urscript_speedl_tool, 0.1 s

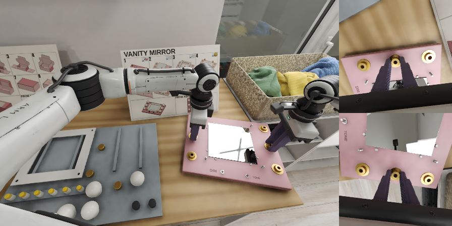R 384 478 288, 0 100 0, 16 0 99, 23. L 96 477 337, 0 100 -1, 16 0 99, 23. Base. Camera 515, 0 73 69, 100 0 0

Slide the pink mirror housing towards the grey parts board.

speedl(in_tool([0.016, 0.003, 0.000, 0.00, 0.00, -0.09]), a=5) # right
rq_move(221) # right
speedl(in_tool([0.017, -0.018, -0.002, 0.00, 0.00, -0.09]), a=5) # left
rq_move(220) # left
set_base([0.000, 0.000, 0.00])
